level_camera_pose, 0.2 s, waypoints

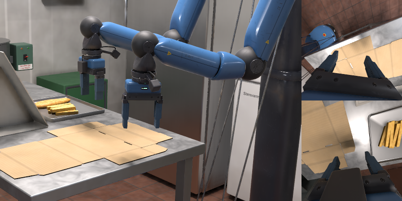R -185 404 1659, 2 100 -2, -62 2 79, 80. L -12 412 1362, -2 100 2, -98 -2 -18, 80. Base. Camera 512, 1 25 97, 100 -4 0
R454601665502600498438502579080 L497603590498600502402498482080 B500500500

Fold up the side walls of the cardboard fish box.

R452602661502600498436503577080 L498603592498600503400498509080
